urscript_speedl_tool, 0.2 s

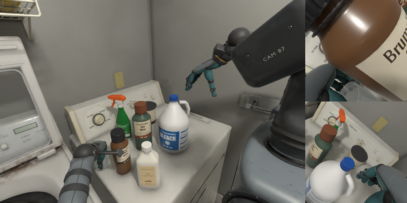R 187 206 549, 0 100 0, -71 0 71, 96, tips 15 -12 123, 21 106 124, 4 106 125, -13 107 122, -28 104 102. L -247 485 467, -14 97 18, 11 20 -97, 52, tips 16 -13 124, 21 -79 125, 4 -81 125, -12 -77 122, -27 -77 109. Camera 1430, -2 41 91, 100 4 0

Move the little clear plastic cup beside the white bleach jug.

speedl(in_tool([0.000, 0.000, 0.000, 0.00, 0.00, 0.00]), a=5) # right
rq_move(0) # right
set_thumb([0.000, 0.000, 0.000]) # right
set_index([0.000, 0.000, 0.000]) # right
set_middle([0.000, 0.000, 0.000]) # right
set_ring([0.000, 0.000, 0.000]) # right
set_little([0.000, 0.000, 0.000]) # right
speedl(in_tool([-0.012, -0.020, -0.093, 0.00, 0.00, 0.00]), a=5) # left
rq_move(156) # left
set_thumb([-0.003, -0.008, 0.000]) # left
set_index([0.000, 0.000, 0.000]) # left
set_middle([0.000, 0.000, 0.000]) # left
set_ring([0.000, 0.000, 0.000]) # left
set_little([0.000, 0.000, 0.000]) # left
